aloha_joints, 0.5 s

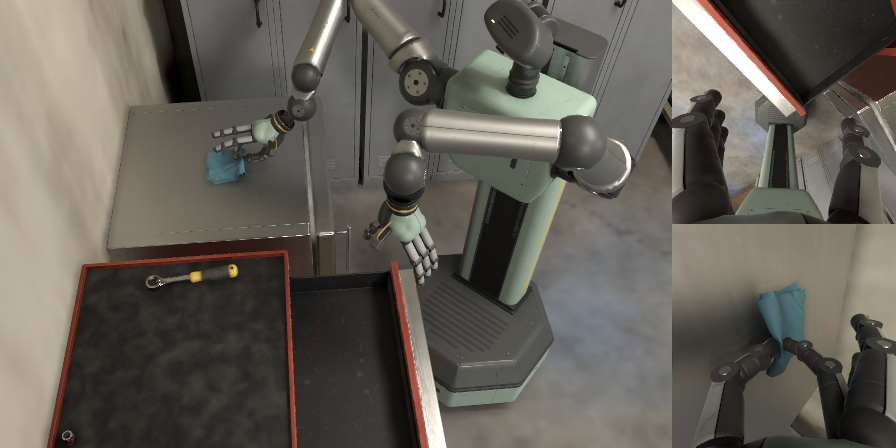R joints 31 120 -53 136 -38 -40 151, 407 -593 41, 56 -50 -66, 49 -44 75, 0, tips 0 -13 144, 23 78 145, 0 5 147, -23 87 141. L joints 138 3 -115 77 -84 51 -115, 526 16 244, 0 0 -100, 0 -100 0, 126, tips 0 76 145, 23 -74 147, 0 -74 147, -23 -74 147. Torso joints 604. Camera 1232 466 1339, -48 -42 -77, -65 76 -1
[2.413, 0.058, -2.006, 1.341, -1.466, 0.895, -2.004, 1.00, 0.000, 0.076, 0.145, 0.023, -0.074, 0.147, 0.000, -0.074, 0.147, -0.023, -0.074, 0.147, 0.540, 2.087, -0.930, 2.368, -0.661, -0.698, 2.643, 0.00, 0.000, -0.013, 0.144, 0.023, 0.078, 0.145, 0.000, 0.005, 0.147, -0.023, 0.087, 0.141, 0.604]

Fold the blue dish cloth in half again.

[2.413, 0.059, -2.006, 1.342, -1.466, 0.894, -2.004, 1.00, 0.000, 0.076, 0.145, 0.023, -0.074, 0.147, 0.000, -0.074, 0.147, -0.023, -0.074, 0.147, 0.544, 2.100, -0.921, 2.375, -0.674, -0.685, 2.653, 0.14, 0.000, -0.018, 0.144, 0.023, 0.100, 0.131, 0.000, 0.018, 0.147, -0.023, 0.102, 0.129, 0.604]
